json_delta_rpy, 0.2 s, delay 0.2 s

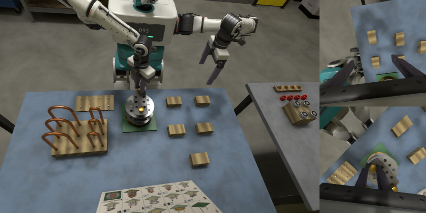R 368 -23 191, 0 0 -100, 75 66 0, 25. L 329 308 281, 0 0 -100, 100 4 0, 128. Base. Camera 898 -77 872, -52 18 -84, 11 98 15

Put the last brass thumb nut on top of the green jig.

{"right": {"rotation": {"roll": 0.0, "pitch": 0.0, "yaw": -2.4}, "grip": 0.32}}
